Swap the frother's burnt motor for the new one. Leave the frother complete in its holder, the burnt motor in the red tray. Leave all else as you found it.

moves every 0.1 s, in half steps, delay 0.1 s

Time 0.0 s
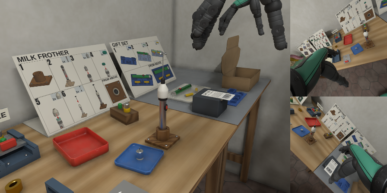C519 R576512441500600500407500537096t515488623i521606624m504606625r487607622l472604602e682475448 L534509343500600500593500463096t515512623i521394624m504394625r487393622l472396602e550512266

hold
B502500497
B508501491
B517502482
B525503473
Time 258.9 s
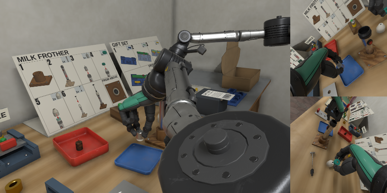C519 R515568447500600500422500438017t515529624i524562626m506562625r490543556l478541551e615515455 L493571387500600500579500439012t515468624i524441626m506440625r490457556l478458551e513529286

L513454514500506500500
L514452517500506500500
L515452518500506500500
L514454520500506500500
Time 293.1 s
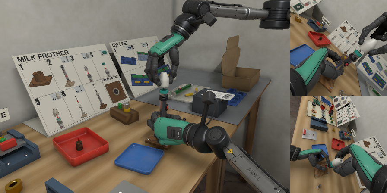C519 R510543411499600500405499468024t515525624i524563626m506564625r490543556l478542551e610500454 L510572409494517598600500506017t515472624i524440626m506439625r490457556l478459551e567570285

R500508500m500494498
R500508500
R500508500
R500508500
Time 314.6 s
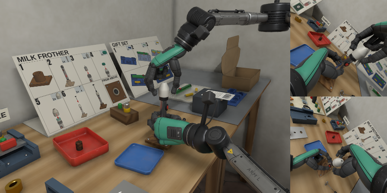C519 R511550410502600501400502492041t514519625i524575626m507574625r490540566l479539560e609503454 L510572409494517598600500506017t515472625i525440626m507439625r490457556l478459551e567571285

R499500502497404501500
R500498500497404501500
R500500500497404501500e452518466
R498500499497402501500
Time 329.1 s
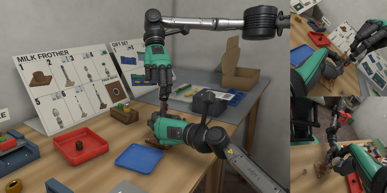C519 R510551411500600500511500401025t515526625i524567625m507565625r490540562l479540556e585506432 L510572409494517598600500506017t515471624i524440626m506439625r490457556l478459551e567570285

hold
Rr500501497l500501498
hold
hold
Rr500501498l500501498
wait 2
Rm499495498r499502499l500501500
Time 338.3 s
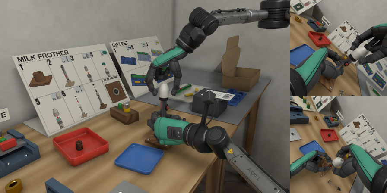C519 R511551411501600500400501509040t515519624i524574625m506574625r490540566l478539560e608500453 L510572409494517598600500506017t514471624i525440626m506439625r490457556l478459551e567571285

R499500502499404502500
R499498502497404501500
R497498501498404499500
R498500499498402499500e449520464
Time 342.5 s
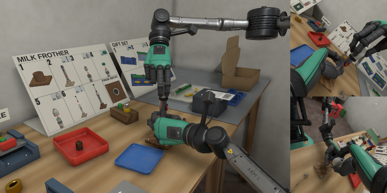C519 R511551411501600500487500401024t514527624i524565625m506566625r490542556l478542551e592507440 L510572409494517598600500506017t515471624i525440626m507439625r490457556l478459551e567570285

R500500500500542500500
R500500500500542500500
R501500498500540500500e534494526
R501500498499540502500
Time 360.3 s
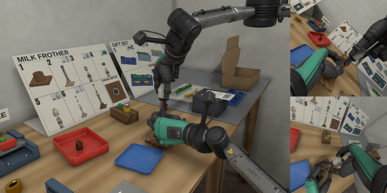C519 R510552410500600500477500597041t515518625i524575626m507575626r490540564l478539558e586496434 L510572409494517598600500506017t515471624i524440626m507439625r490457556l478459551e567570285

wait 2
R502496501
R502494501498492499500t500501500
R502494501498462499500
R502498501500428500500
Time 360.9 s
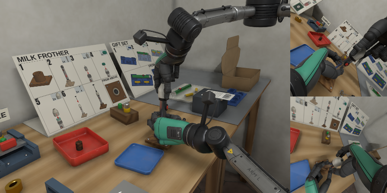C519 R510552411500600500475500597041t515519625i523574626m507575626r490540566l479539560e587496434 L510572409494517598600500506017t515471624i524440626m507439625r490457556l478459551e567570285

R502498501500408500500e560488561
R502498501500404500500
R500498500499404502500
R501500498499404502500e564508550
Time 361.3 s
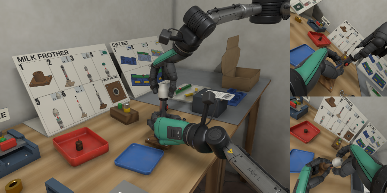C519 R510551411501600500427501569040t515519625i523574626m507575626r490540566l479539560e597494445 L510572409494517598600500506017t515471624i524440626m507439625r490457556l478459551e567570285

R501500498497404501500
R500500500498404499500
R499498502497404501500e535512520
R499498502499406502500
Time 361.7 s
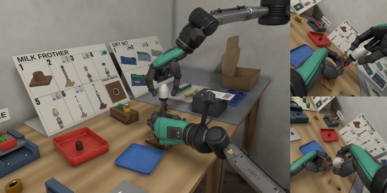C519 R511551411501600500400501509040t515519625i523574626m507575626r490540566l479539560e607496453 L510572409494518598600500506017t515471624i524440626m507439625r490457556l478459551e567571285

R499498502499408502500
R500502500497408501500
R498500499497408501500
R497498501498406499500
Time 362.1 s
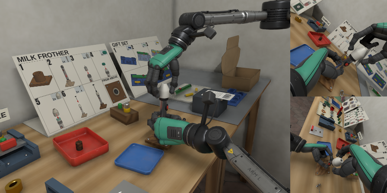C519 R511551411501600501415501447040t515519625i523574626m507575626r490540566l479539560e609501453 L510572409494517598600500506017t515471624i524440626m507439625r490457556l478459551e568570285

R500498500498404499500
R501500498498402499500
R501500498500402500500e424498432
R499500497500406500500
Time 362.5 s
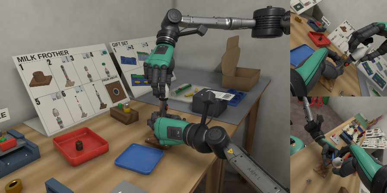C519 R511551411501600500465500406040t515519625i523574626m507575626r490540566l479539560e598507445 L510572409494517598600500506017t515471624i524440626m507439625r490457556l478459551e568570286

R498498499500434500500
R501498498500468500500
hold
hold
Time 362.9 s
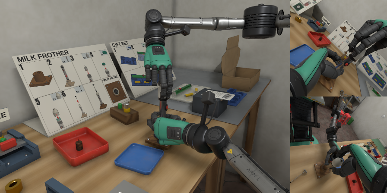C519 R510551411500600499511499401040t515519625i523574626m507575626r490540566l479539560e586505433 L509572409494517598600500506017t515471624i524440626m507439625r490457556l478459551e567570285

hold
Rt500506500i500494500m500495500 Lt503474491i497515495m499510496
Rm500494500 Lt504465485i496520492m498515493
Rt500507500i500494500m500494500 Lt504464484
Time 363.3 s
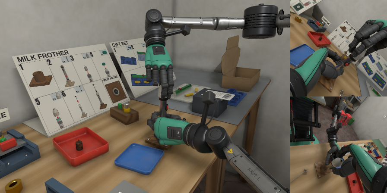C519 R511551411500600500512500401038t515520625i523573626m507574626r490540566l479539560e586505433 L510572409494517598600500506017t515471624i524440626m507439625r490457556l478459551e567570285

Rt500506500i500494500m500494500 Lt505463484i496521491m499516493
Rt500501500i500494500m500494500 Lt505464484
Rt500500499i500493499m500499499
Rt501513496m499494497r500500499l500500499
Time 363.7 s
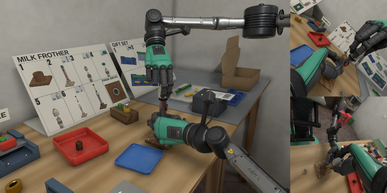C519 R511551411500600500512500401027t515525625i524566626m507567626r490540566l479539560e586505433 L510572409494517598600500506016t514470624i521439626m505439625r490457556l478459551e567570285

Rt503529490i499490496m499489495r500500497l500500498 Li499523491
Rt504536486i498487495m499485494l501500497
R500498500t503534488i498486495r500500497
Rt503533488i497485495m499484494r500500497l501501497
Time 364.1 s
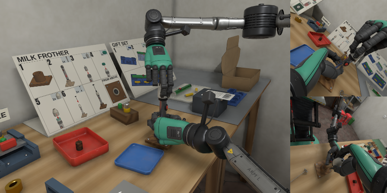C519 R511551411500600500512500401023t516527624i524564625m506567625r490540564l479539558e586505433 L509572409494517598600500506016t515470624i523440626m506439625r490457556l478459551e567570285

Rt503533487r500500497 Li496521491
Rm500483493r500500497l500500498
Rt503534486i498484494r500500497l500500498
Ri498483494l500500498
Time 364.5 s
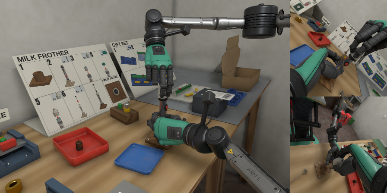C519 R511551411500600500512500401022t516528624i523564625m505567625r490540561l479540555e586505433 L509572409494517598600500506016t515470624i523439626m506439625r490457556l478459551e567570285

Rt503535485m499482492r500501497l500501498
Rt503536485l500501498
Rt503536484r500501498
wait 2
Rr500501499l500501499
hold
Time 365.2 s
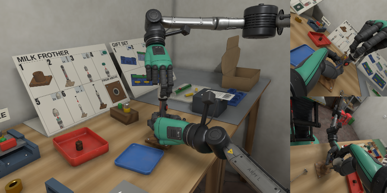C519 R511551411500600500512500401022t516528624i524564625m506567625r490542556l478541551e586505433 L509572409494517598600500506016t515470624i523439626m506439625r490457556l478459551e567570285

hold
hold
Lt503464484i497522490
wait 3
R500498500500516500500
R499498502500532500500
R499500502500542500500e537502544
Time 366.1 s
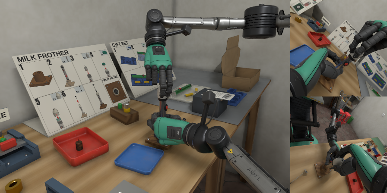C519 R510551411500600500505500400022t515528624i524564625m506567625r490542556l478542551e587506434 L509572409494517598600500506016t514470624i521439626m505439625r490457556l478459551e567570285

R501500503500542500500
R502498501500542500500
R499500502500540500500
R499500502500540500500t503535485i497482493m500481492r499501500
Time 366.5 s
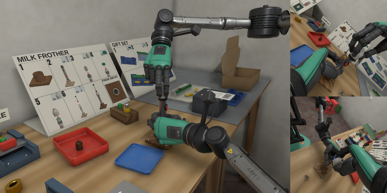C519 R511551411501600500476500403022t515528624i524564625m506567625r490542556l478542551e594506442 L509572409494517598600500506016t514470624i521439626m505439625r490457556l478459551e567571285

R502500501500542500500
R502500501502542501500
R502500501501540503500
R500500500499540502500e529486521
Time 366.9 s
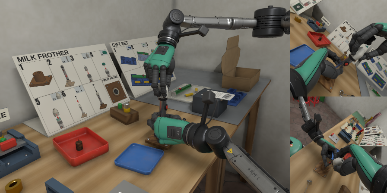C519 R511551411501600500449501414022t514528624i524564625m508567625r490543556l478542551e601506448 L510572410494517598600500506016t514470624i521439626m505439625r490457556l478459551e567571285

R500500500500542500500 Lt503465484i499523490
R500500500500542500500
R500500500500540500500
R500498500500540500500 Li503525489
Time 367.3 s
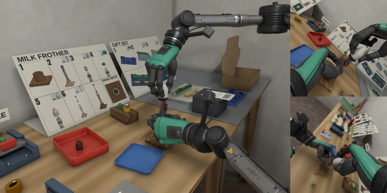C519 R511551411500600500427500432022t514528624i524563625m508567625r490543556l478542551e606504452 L510572409494517598600500506016t513470624i516439626m505439625r490457556l478459551e567570286

R500498500500540500500
R500498500500542500500
R500500500500542500500t505536485 Lt502465484i500523490
R500500500500542500500e505474503
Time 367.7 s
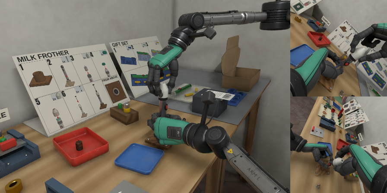C519 R511551411500600500411500455022t514528624i524563625m508567625r490543556l478542551e609501454 L510572410494517598600500506016t514470624i520439626m506439626r490457556l478459551e567570286

R500500500500540500500
R502500501500540500500 Lt502465485i502525489
R500500500500542500500
R500500500501542498500 Li501524490
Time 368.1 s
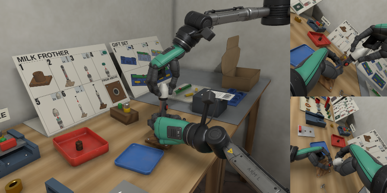C519 R511551411499600500402499482022t514528624i524563625m508567625r490543556l478542551e610496454 L510572410494517598600500506016t514470624i522440626m506439626r490457556l478459551e567570286

R500500500501542498500t506536485 Lt501465484i496518493m499516492
R500500500500542500500
R500500500500542500500 Li498520492
R500500500500540500500e480486486 Li496519492
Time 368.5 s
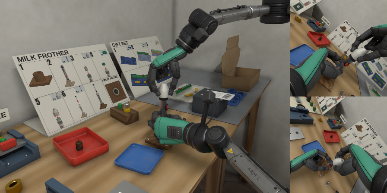C519 R511551411499600500401499511022t515528624i524563625m508567625r490543556l478542551e608495453 L510572410495517598600500506016t513470624i525440626m504439626r490457556l478459551e567570285

R500500500500540500500 Li496518493
R500500500500540500500
R500500500501542498500
R498500499501542498500t506537484
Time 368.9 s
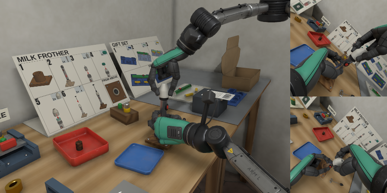C519 R511551411499600500408499538022t515528624i524563625m508567625r490543556l478542551e605493451 L510572410495517598600500506015t513471624i527440626m504439626r490457556l478459551e567570286

R498500499500542500500
R498500499500540500500
R500500500500538500500
R500500500501530498500t510536484m497480491e477494480
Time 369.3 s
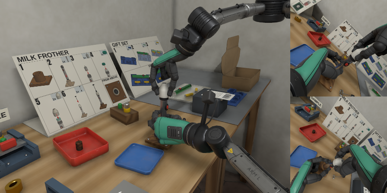C519 R510551411499600500422499563022t512528624i524563625m508567626r490543556l478542551e599493447 L510572410495517598600500505015t513470624i527440626m504439626r490457556l478459551e567570285

R500500500501522498500 Lt503465485
R499500502500494500500 L500500500500500500500
L499500502
Lt504466485i493519492
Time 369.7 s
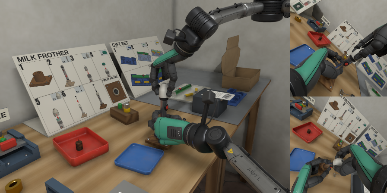C519 R510551411499600500426499567022t514528624i524563625m505567625r490543556l478542551e597493445 L510572409495517598600499505015t513470624i528440626m504439626r490457556l478459551e567570285

hold
hold
R500500500500504500500t508539482i496482493m500480490 Lt505466485i495521491
R500500500500508500500t508540481i496481492m500479490
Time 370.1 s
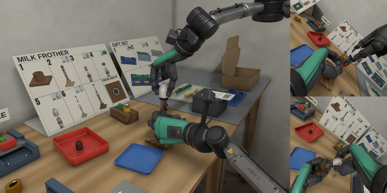C519 R510551411499600500426499567022t515528624i524563625m505567625r490543556l478542551e598493446 L510571409495517598600500505015t512470624i525439626m504439626r490457556l478459551e567570285

R500500500500510500500m501478490
R500500500500512500500
R502500501500512500500
R502500501500510500500
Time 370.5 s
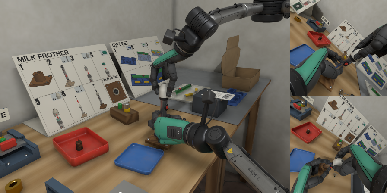C519 R510551411499600500430499572022t515528624i523563625m508567625r490543556l478542551e597493445 L510572409495517598600500505015t512470624i526440626m504439626r490457556l478459551e567570285

R500500500500508500500
R500500500500506500500t509541480
R500500500500504500500 Lt506466485i494522490m502517491
R500500500500504500500
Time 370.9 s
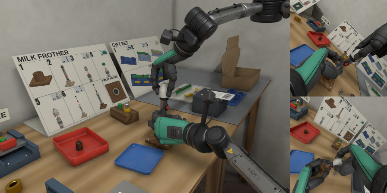C519 R510551411499600500433499575022t514528624i523563625m509567625r490543556l478542551e596493444 L510572409495517598600500505015t512470624i526440626m504439626r490457556l478459551e567570285

R500500500500504500500
R500500500500506500500t511541480
R500502500500508500500
R500502500500510500500
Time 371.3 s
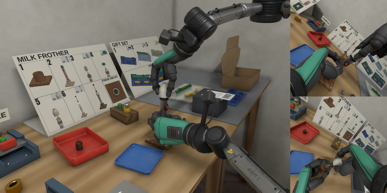C519 R510551411499600500435499576022t514528624i523563625m509567625r490543556l478542551e595493443 L510572409495517598600500505015t513470624i524440626m508440625r490457556l478459551e567570285

R500502500500510500500
R500502500498510499500 Lt507466485m497517491
R500502500498508499500
R502502501500506500500
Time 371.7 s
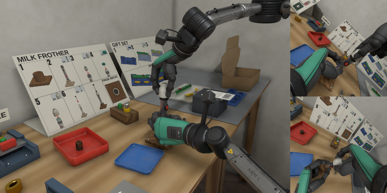C519 R510551411499600500440499580022t514528624i523563625m509567625r490543556l478542551e594494442 L510572409495517598600500505015t513470624i524440626m509440625r490457556l478459551e567570285

R502502501500506500500
hold
R500502500500504500500
R500502500500504500500t512541480i497481493m496477489
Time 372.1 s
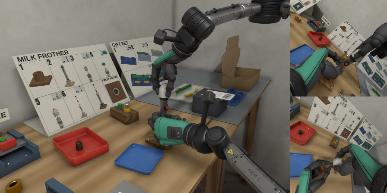C519 R510551411499600500442499582022t514528624i523563625m509567625r490543556l478542551e594494442 L510572409495517598600500505014t514470624i524440626m509441625r490457556l478459551e567570285

R500502500500506500500
hold
R499500502500500500500 L500500500500500500500
Rt507540481i498480492m502479490
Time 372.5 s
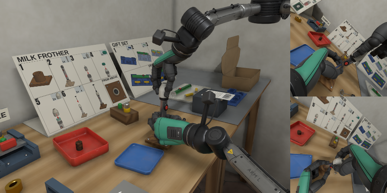C519 R510552411499600500444499583021t518529624i523564625m503566625r490543556l478542551e593494441 L510572409495518598600500505014t514469624i524440626m509440625r490457556l478459551e567570285

L501500503t508466485
Rt500539481i498479492m502482491
hold
Rt498539482 L500500500
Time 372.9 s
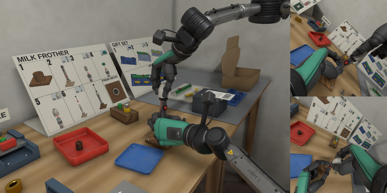C519 R510552411499600500443499582020t524529624i524564625m505565625r490543556l478542551e593494442 L510572408495518598600500505013t515468624i524441626m509441625r490457556l478459551e567570284

Lt507467486m496517491
Rt497539482
R501500498 Lt505473489i497516493m498513493
Rt497538482i496478491m500480490 Lt502482492i499510496m501500500r500500501l500500501
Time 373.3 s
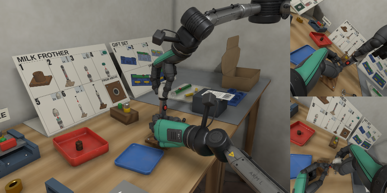C519 R510552411499600501444499583020t522530624i524565625m505566625r490543556l478542551e593494442 L510572407495518598600499505000t516461622i523445624m504454618r490457556l478459551e567570283

Lt501488495i499508497m501493504
Rt496538482 Lt501494498i500505498m501492505r500501502l501501502
Lt500499500i500503499m501492504r500501503l501501502
Rt496536483i498480492m502480491 Lt499502501i500501500m501494503r500500502
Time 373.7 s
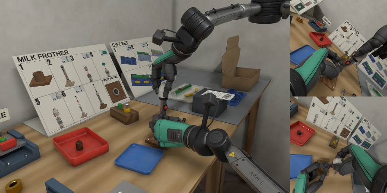C519 R510552411499600501444499583020t520530624i523565625m504566625r490543556l478542551e593494442 L510572407495518598600499505000t516462622i523445624m506449621r490458557l478459552e567570283

Rt495530487i499483494m502483492 Lt499503501i500498500m500492503r500500502l500500502
Rt494526490i499485495m502485494 Lt499508501i501492501m500490502r500500503l500501504
Rt495523492i498487496m500486495 Lt500511501i501486501m500488501r500502506l500501503
Rt498521493i498488496 Lt500511502i501487501m500490501
